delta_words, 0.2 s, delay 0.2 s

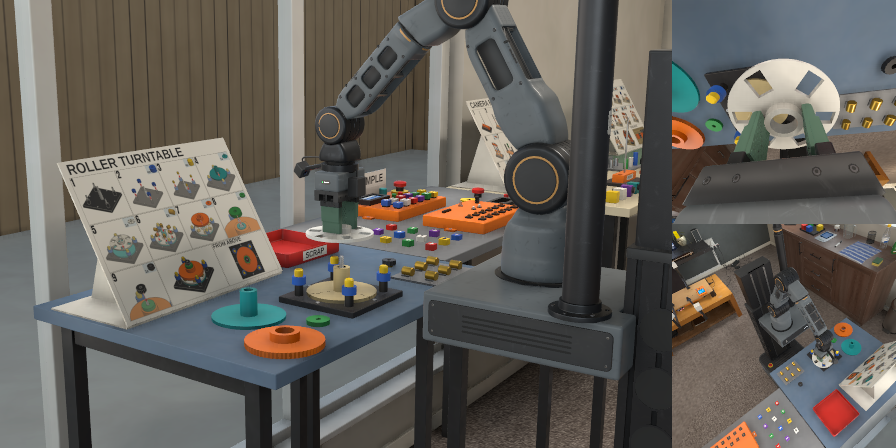R 8 371 1687, 0 100 0, 54 0 84, 42. Base. Camera 496, 0 22 98, 100 0 0

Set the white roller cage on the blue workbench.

R left 1 down 16 away 95 cw 11 close 10
